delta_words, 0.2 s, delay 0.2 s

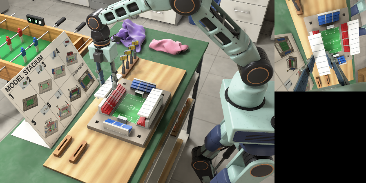R -120 864 1004, 7 99 -10, 91 -11 -39, 45. Base. Camera 1016, 0 67 74, 100 0 0

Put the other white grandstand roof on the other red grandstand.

R right 8 down 15 away 15 tipnear 1 close 8
